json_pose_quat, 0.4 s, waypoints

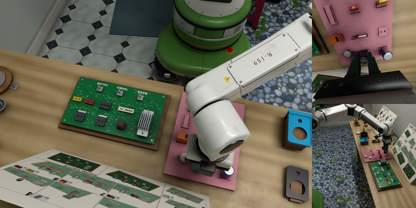R 908 -25 827, 0 0 -100, 9 100 0, 24. Camera 1109 -104 1499, -46 -8 -89, -15 99 -1
{"arm": {"position": [0.908, -0.025, 0.827], "rotation": [0.000, -0.045, -0.999, 0.001], "gripper": 0.024}}

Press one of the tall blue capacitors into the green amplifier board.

{"arm": {"position": [0.907, -0.029, 0.850], "rotation": [0.001, -0.027, -1.000, 0.001], "gripper": 0.000}}
